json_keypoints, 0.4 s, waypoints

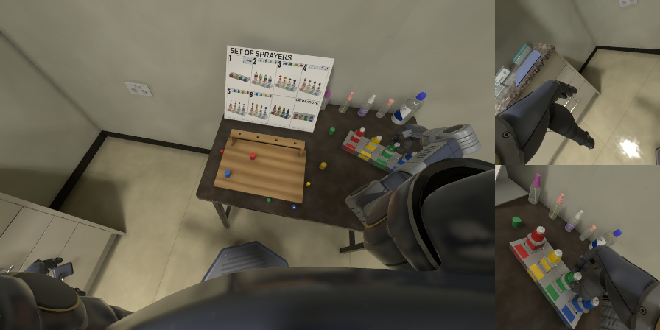R 389 -659 106, 3 -1 -100, 90 -43 3, 14, tips 13 31 124, 24 60 125, 6 61 125, -10 43 56, -22 42 51. L 179 430 164, 0 0 -100, -77 -64 0, 96, tips 15 12 123, 21 -106 124, 4 -106 125, -13 -107 122, -28 -104 102. Base. Camera 94 -14 743, 46 -10 -88, -21 -98 0
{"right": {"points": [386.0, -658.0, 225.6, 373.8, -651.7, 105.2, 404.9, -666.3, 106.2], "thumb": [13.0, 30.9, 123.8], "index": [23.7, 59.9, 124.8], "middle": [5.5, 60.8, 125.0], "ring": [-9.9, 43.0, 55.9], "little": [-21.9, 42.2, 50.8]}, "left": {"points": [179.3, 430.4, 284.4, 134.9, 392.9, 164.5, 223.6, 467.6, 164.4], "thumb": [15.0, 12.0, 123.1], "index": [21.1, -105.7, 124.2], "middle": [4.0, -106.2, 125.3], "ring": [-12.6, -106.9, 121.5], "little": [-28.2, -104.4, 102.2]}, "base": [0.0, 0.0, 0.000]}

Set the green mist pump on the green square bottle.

{"right": {"points": [388.8, -654.6, 224.8, 386.5, -649.0, 104.6, 394.0, -667.5, 105.2], "thumb": [17.1, 51.0, 116.8], "index": [21.9, 50.2, 121.4], "middle": [5.4, 51.1, 120.8], "ring": [-10.2, 42.4, 56.2], "little": [-21.5, 42.2, 50.7]}, "left": {"points": [179.5, 430.1, 284.5, 135.0, 392.5, 164.6, 223.8, 467.2, 164.4]}, "base": [0.1, -0.1, 0.000]}
